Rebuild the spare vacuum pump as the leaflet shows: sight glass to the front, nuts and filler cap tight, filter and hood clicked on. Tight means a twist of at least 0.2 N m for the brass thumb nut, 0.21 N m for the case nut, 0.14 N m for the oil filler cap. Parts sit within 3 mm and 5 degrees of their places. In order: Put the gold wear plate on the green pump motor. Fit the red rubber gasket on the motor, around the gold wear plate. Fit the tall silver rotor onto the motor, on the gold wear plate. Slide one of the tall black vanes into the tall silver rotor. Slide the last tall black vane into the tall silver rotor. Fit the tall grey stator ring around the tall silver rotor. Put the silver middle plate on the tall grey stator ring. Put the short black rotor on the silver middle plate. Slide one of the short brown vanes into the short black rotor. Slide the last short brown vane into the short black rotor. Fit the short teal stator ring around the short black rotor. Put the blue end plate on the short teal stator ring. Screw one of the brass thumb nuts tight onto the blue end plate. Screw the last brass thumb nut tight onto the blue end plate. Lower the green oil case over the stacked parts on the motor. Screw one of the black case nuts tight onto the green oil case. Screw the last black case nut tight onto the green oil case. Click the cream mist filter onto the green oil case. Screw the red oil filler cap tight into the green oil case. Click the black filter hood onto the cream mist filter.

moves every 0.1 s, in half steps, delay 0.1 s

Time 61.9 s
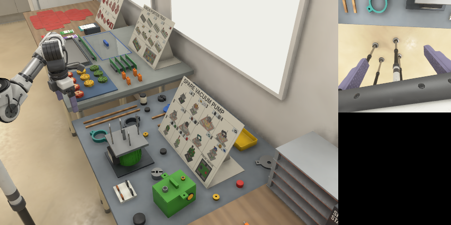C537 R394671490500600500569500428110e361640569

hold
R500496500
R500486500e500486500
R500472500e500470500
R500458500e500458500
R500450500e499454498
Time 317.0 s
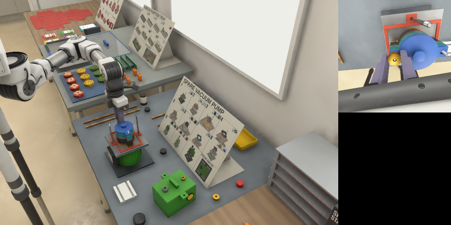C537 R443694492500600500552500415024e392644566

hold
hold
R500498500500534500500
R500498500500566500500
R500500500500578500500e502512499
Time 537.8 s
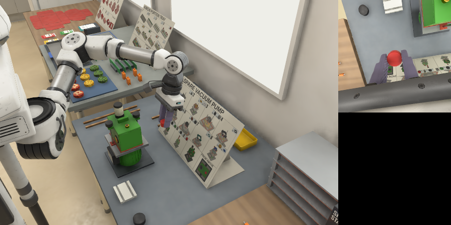C537 R489671456479597486446500584027e417611490

R460500516501462502500
R461500518501462502500e442502502
R463502517500462500500e443526509
R463502517500462500500e441530510
R462500515500462500500
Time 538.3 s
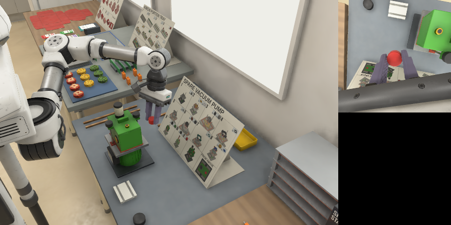C537 R478671460485597480420500560027e400613492

R463500514498462501500
R463502517498462501500
R460502519500462500500
R456500521500462500500
R452500522500462500500
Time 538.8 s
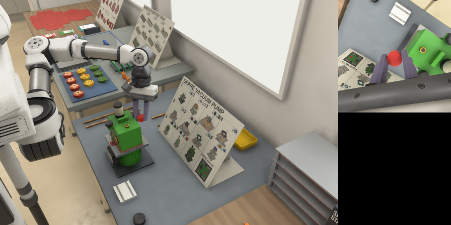C537 R468671465493597475404500527027e383613490

R446502524500462500500
R444508525500464500500
R455522522500476500500
R469536515500488500500
R484540509
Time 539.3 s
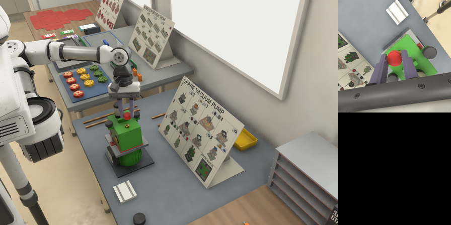C537 R455675471501597474400501498027e364613483

R495536503501498502500
R500528500
R500520500500500500500
R500512500
hold
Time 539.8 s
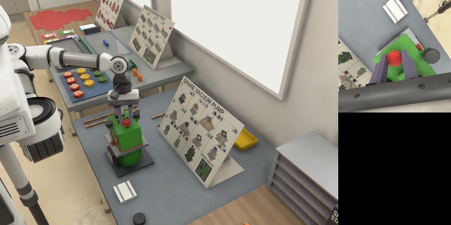C537 R453683472501597474400500496027e363616483

hold
hold
R503500500
R503502500
hold
R500502500
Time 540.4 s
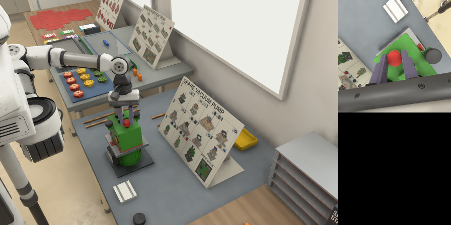C537 R454683472501597474400500497027e363617483

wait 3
R500502500
R498502501
R498502501
R498504501
R500504500
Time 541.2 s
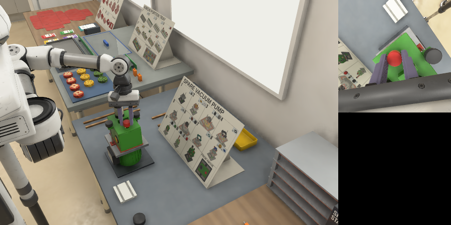C537 R453683472501597474400500497027e363617483

R501504502
R500504500
R500506500
hold
R501506502
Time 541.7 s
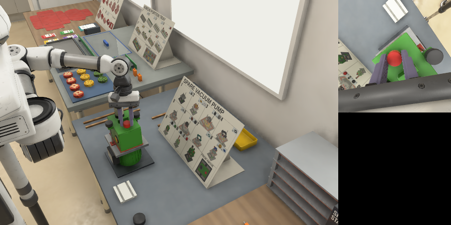C537 R453684472501597474400500497027e363617484

hold
hold
R501506502500516500500
R501506502500530500500
R500506500502536499500e515518514
R500506500502538499500
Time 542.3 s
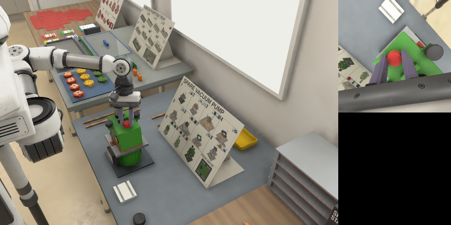C537 R453684472497597474401500511027e365618485

R500506503500538500500
R500506503500538500500
R501506502500538500500
R501506502500538500500
R501504502502538499500
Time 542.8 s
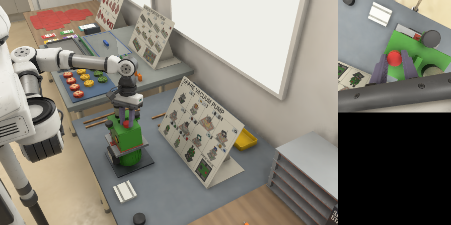C537 R453684472488597477410500544027e369621488

R501504502502538499500
R501504502500536500500
R501504502500536500500
R501504502502538499500
R501504502502538499500
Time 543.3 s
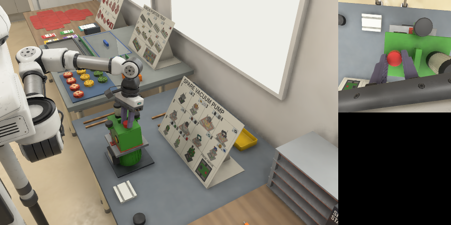C537 R453684472481597482431500572027e374622490

R501504502500538500500
R501504502500538500500
R501504502502538499500
R501504502502538499500
R501504502500538500500
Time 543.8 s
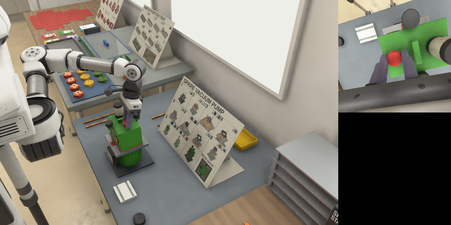C537 R453684472477597490460500592027e377623491

R503504500500536500500e511494502
R503504500500522500500
hold
hold
R503504500502502499515
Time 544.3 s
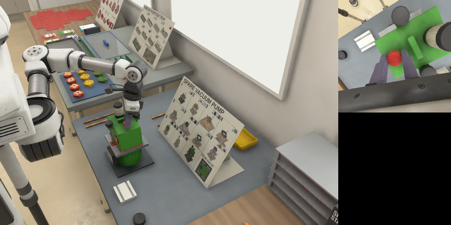C537 R453685472475597495479500598027e379622491

R503504500502502499510
hold
hold
hold
hold
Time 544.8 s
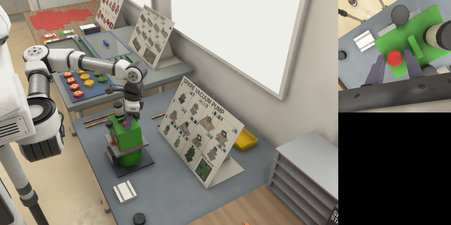C537 R453685472475597495479499598040e379622491

hold
hold
hold
R499500498501490492500
R499500498504480482500
R500500500507476478500
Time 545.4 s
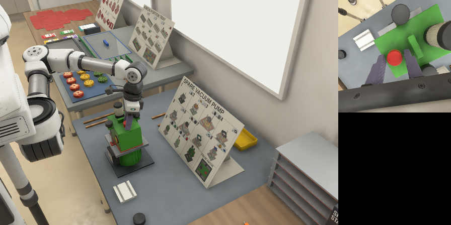C537 R453685472477597495477499597037e378623491

R501502502507476478500
R501502502507476478500
R498500501507478478500
hold
R500500500502496496500
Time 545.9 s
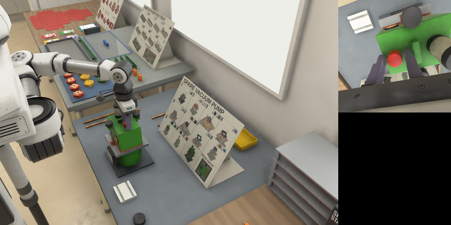C537 R453685472498600499456500590037e365625487

hold
hold
R500500500500484500500
R501500502500464500500
R501500502500438500500
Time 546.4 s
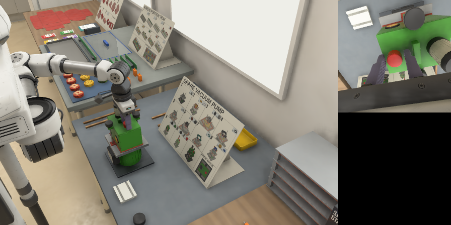C537 R453685472500600500450500587037e364625486

R500500500500414500500
R500500500500404500500
R500500500500402500500
R500500500498400501500
R500500500498400501500
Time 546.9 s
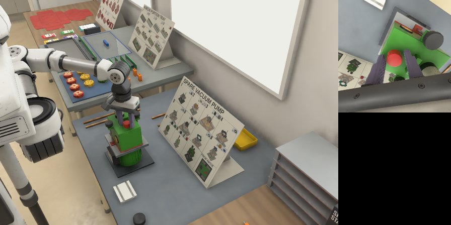C537 R453685472500600500404500528037e364618484

R500500500500400500500e500500500
R500500500500400500500e498510504
R500500500500400500500
R500500500500408500500
R500500500500442500500
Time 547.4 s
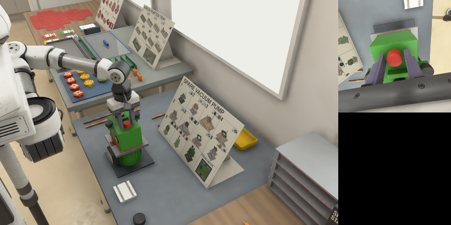C537 R453685473500600499421500439037e364613483

R500500500
hold
hold
R500500500500500500463
hold
hold
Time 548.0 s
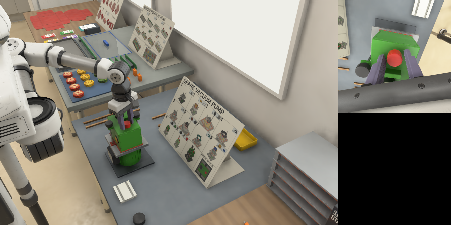C537 R453685472500600499439500421037e364611482

hold
hold
hold
hold
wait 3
R500500500500542500500
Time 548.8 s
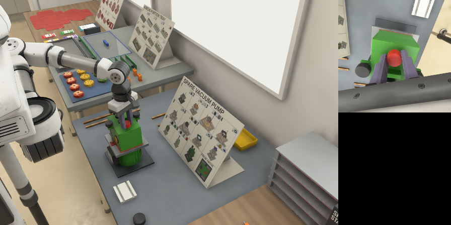C537 R453685473500600499439500421027e364611482

R500500500500584500500e498534514
R500500500500598500500
R500500500500598500500
R502500499500598500500
R502500499499598498500
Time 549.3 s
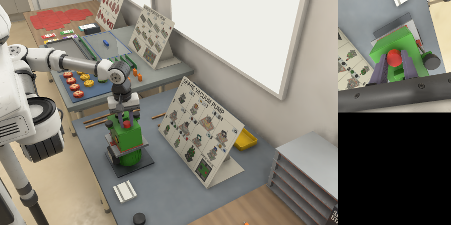C537 R453685473500600499401500485027e364617484

R500500500499600498500
R500500500502600499500
R500500500502600499500e499536508
R500500500499600498500
R500500500499598498500
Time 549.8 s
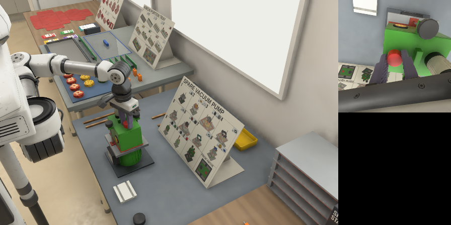C537 R453685472500600500429500571027e364626486

R500500500499598498500
R500500500499600498500
R500500500499600498500
R500500500499598498500
R498500501499598498500
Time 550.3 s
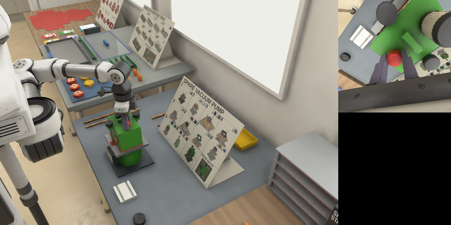C537 R453685472500600500515500599027e365633488

R498500501500600500500
R498500501500600500500
R498500501500600500500
R500500500500598500500
R500500500500598500500e500494500
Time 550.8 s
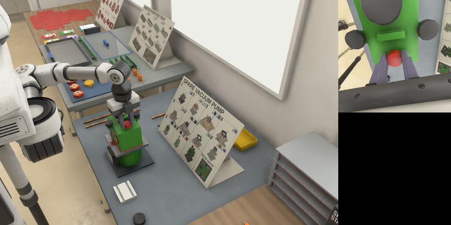C537 R453686472500600499588500547027e365639489

R501500502500600500500e500486500
R500500503500600500500
R500500503500600500500
R500500503502598499500e500508500
R501500502502598499500e496482498
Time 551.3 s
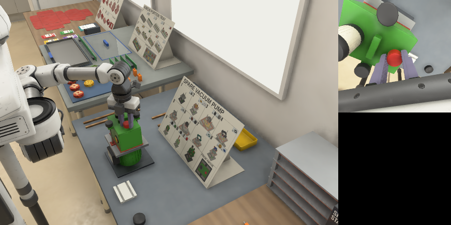C537 R453686472500600499591500458027e365640489

R501500502500600500500
R501500502499600498500
R501500502499600498500
R501500502500592497500
R501500502500558497500
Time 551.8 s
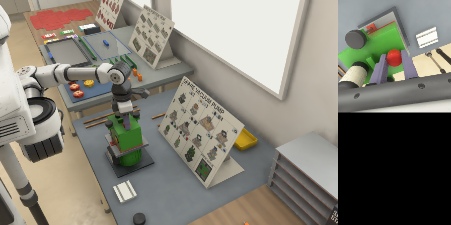C537 R453686472500600499521499402027e366641489

hold
hold
R501500502500500500500
R501500502500500500514
R501500502500498500510
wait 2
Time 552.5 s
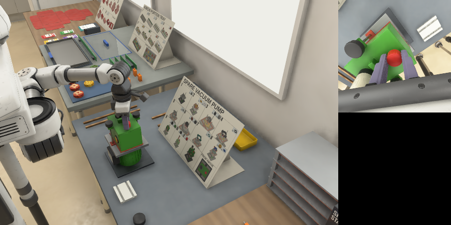C537 R453686473500600500504500400032e366642489

hold
hold
R500500500500456500500
R500500500500412500500
R500500500500394500500
R500500500500392500500
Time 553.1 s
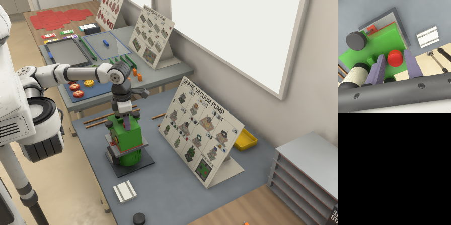C537 R453686473500600500535500406037e365640489

R500500500498392501500
R500500500498394501500
R500500500500394500500
R499500498500394500500
R499500498500392500500
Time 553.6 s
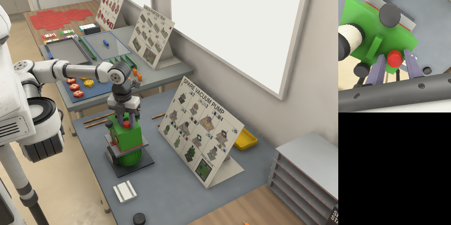C537 R454686473500600500598500479037e365634488

R500498500500392500500
R500498500500394500500
R502500499500394500500
R500500500500394500500
R500500500500392500500
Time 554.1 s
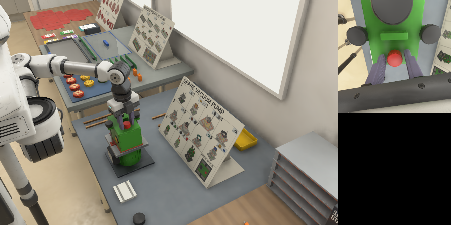C537 R453686472500600500570500572037e364626486

R500500500500392500500
R500500500498394501500
R500500500500394500500
R500500500500392500500
R499498498500392500500e498482494
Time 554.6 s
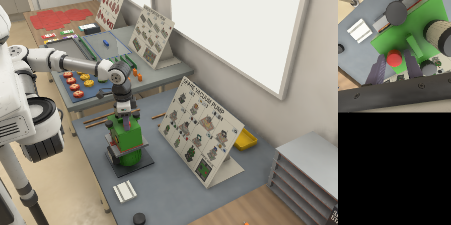C537 R453686472500600500477500597037e364617484

R500498500500394500500e499498498
R500500500500394500500
R500500503500392500500e498506501
R500500500500392500500e500508503
R500500500500394500500e502496499
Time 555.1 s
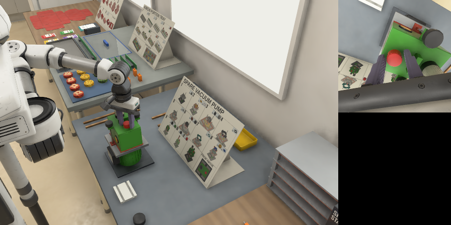C537 R453685472500600500406500533037e364614483

R500500500498394501500e501504502
R500500500498394501500e500500500
R500500500500394500500
R500500500501400502500
R499500498501436502500
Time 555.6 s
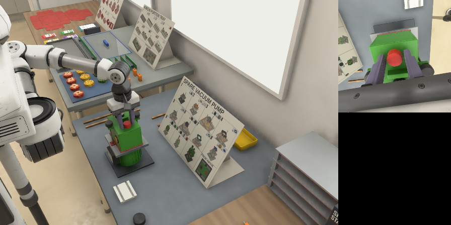C537 R453686473501600499421500438037e364613482

R500500500500478500500
hold
hold
R500500500500500500463
hold
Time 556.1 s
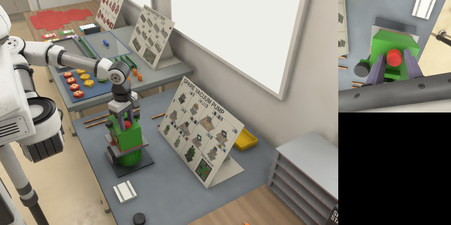C537 R453686472500600500441500419037e365609481

hold
hold
hold
hold
R500500500500542500500
R500500500500584500500e495536513
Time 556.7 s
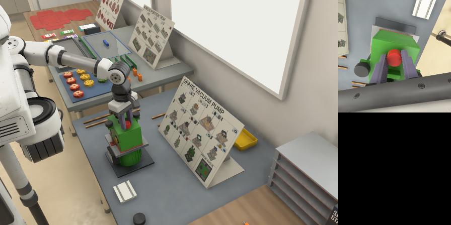C537 R453686472500600500442500419027e365609481

R500500500500598500500
R500500500499598498500
R500500500499600498500
R500500500502600499500
R500500500502600499500
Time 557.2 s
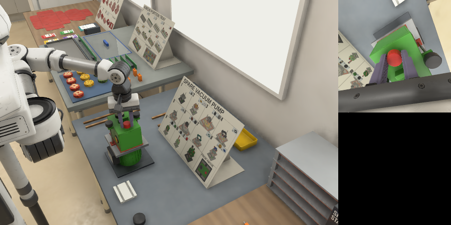C537 R453686473500600499400500492027e364618484

R500500500499600498500
R500500500499600498500e499538508
R500500500499600498500
R500500500499600498500
R500500500499600498500
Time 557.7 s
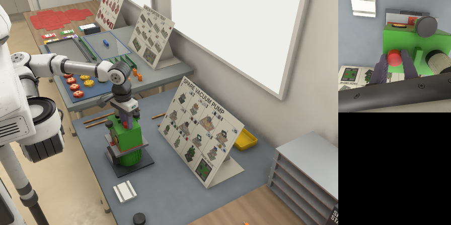C537 R453686472500600499434500575027e364627487

R500500500499600498500
R498500501499600498500
R498500501499600498500
R498500501500600500500
R498500501500600500500
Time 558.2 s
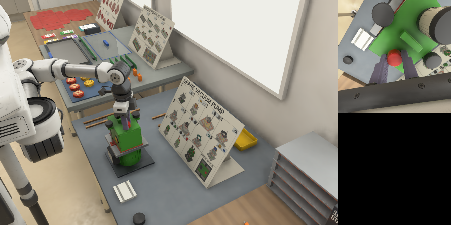C537 R453686472500600499522501598027e364633488

R498500501500600500500
R498500501500598500500
R498500501500598500500e503528505
R498500501500600500500
R498500501502600499500e496490498
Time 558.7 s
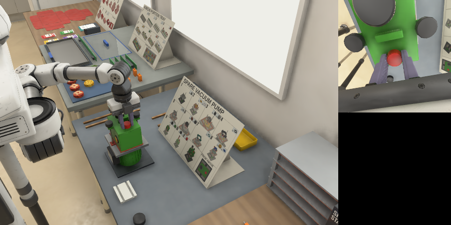C537 R453686472500600499591500541027e365640489

R498500501502600499500e495478496
R498500501500600500500
R498500501500600500500
R498500501499600498500
R500500500499600498500e496486498
